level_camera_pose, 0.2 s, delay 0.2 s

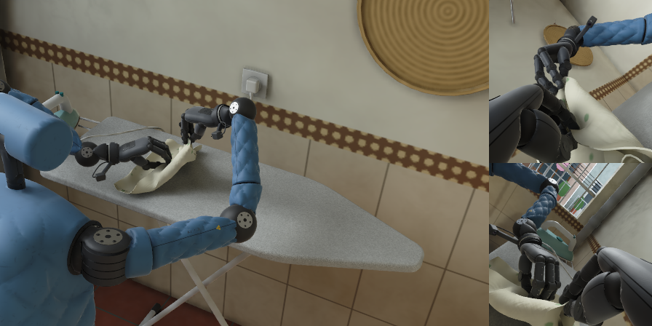R -97 902 1425, -29 94 20, -80 -35 50, 0, tips 11 40 123, 23 46 124, 6 53 126, -13 48 121. L -159 996 1426, 78 61 11, -60 79 -15, 0, tips 18 -46 118, 25 -59 123, 6 -56 122, -14 -58 121. Camera 1930, 4 56 83, 100 -7 0
R476726606471594520420465550000t500500500i500500500m500500500r500500500 L460749606578561511440579485000t500500500i500500500m500500500r500500500

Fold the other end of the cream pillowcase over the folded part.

Rt509529487i498485493m500489494r499500500 L459750606t502486494i499515496m500503500r500504500
